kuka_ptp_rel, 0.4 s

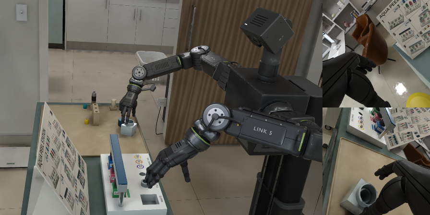R joints 107 90 -126 92 127 -53 -72, 420 -448 82, 0 0 -100, 55 83 0, 78, tips 12 -6 105, 20 85 106, 5 85 105, -8 34 55, -18 33 50. L joints -3 105 15 123 86 -62 42, 453 343 290, 0 0 -100, -100 0 0, 81, tips 13 10 103, 18 -89 104, 3 -90 105, -11 -90 102, -24 -88 86. Torso joints 784. Base. Camera 709 1143 836, -24 -89 -39, -97 21 11

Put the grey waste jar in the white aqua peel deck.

R: PTP_REL {A1 -3.86, A2 -2.41, A3 -1.66, A4 -2.45, A5 4.51, A6 3.96, A7 -5.02}
R: GRIP(75.1)
R: SET_thumb({thumb_x 0.1, thumb_y 1.4, thumb_z 0.0})
R: SET_index({index_x 0.0, index_y -1.0, index_z 0.0})
R: SET_middle({middle_x 0.3, middle_y -2.7, middle_z -0.4})
L: PTP_REL {A1 0.15, A2 -0.12, A3 -0.06, A4 0.05, A5 -0.04, A6 -0.11, A7 -0.02}
